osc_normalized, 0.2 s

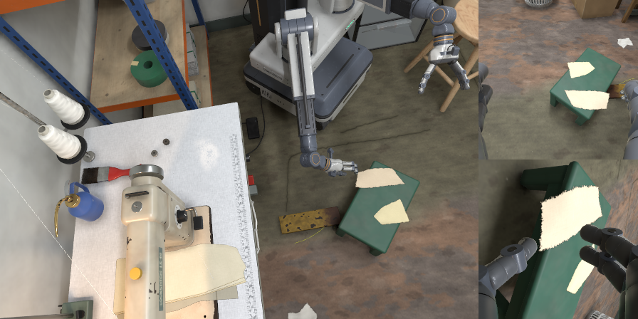R 525 -434 246, 58 45 -68, 53 42 73, 41, tips 0 -30 146, 12 29 146, -12 29 146. L 646 -115 603, 54 -65 -53, -76 -65 3, 126, tips 0 75 145, 12 -74 147, -12 -74 147. Camera 639 -1014 1697, -35 21 -91, 77 62 -15

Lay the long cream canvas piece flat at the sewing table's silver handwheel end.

[0.026, -0.005, -0.122, 0.000, 0.000, 0.000, 0.34, 0.000, 0.000, 0.000, 0.000, 0.000, 0.000, 0.000, 0.000, 0.000, 0.000, 0.000, 0.000, 0.000, 0.000, 0.000, -1.00, 0.000, 0.000, 0.000, 0.000, 0.000, 0.000, 0.000, 0.000, 0.000]
